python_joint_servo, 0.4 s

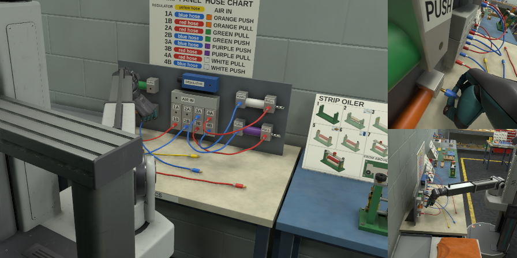R joints -39 92 277 -28 -87 130, 733 440 81, 33 32 -89, 16 -95 -28, 0, tips 19 36 103, 19 60 104, 7 32 69, -8 29 64, -17 31 56. Torso joints 574. Base. Camera -583 -575 719, 80 47 -38, 52 -85 4
arm.servo_j([-0.686, 1.611, 0.277, -0.494, -1.526, 2.265])
arm.gripper.move(0.000)
arm.move_thumb(0.019, 0.036, 0.103)
arm.move_index(0.019, 0.060, 0.104)
arm.move_middle(0.007, 0.032, 0.069)
arm.move_ring(-0.008, 0.029, 0.064)
arm.move_little(-0.017, 0.031, 0.056)
torso.move(0.574)
base.move(0.000, 0.000, 0.000)

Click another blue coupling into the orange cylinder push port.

arm.servo_j([-0.682, 1.610, 0.282, -0.493, -1.524, 2.262])
arm.move_thumb(0.020, 0.048, 0.096)
arm.move_index(0.022, 0.046, 0.095)
arm.move_ring(-0.008, 0.028, 0.061)
arm.move_little(-0.016, 0.031, 0.057)
